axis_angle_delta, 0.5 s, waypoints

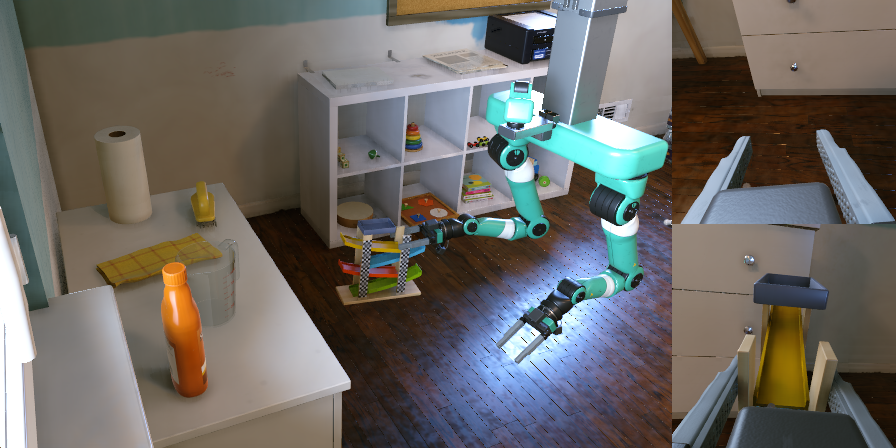R 334 -294 234, 96 -25 -8, -25 -97 0, 66. L 311 202 133, 86 0 -52, 0 -100 0, 60. Base. Camera 1448 1146 1343, -45 -74 -50, -85 52 0

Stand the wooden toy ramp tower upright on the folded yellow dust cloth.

right position: -0.1 -0.1 0.1; rotation: -0.56 -0.82 0.09 0.5; gripper: 5.6
left position: -0.1 -0.2 -0.1; rotation: 0.33 -0.33 0.89 0.2
base: 0.9 1.5 2.0
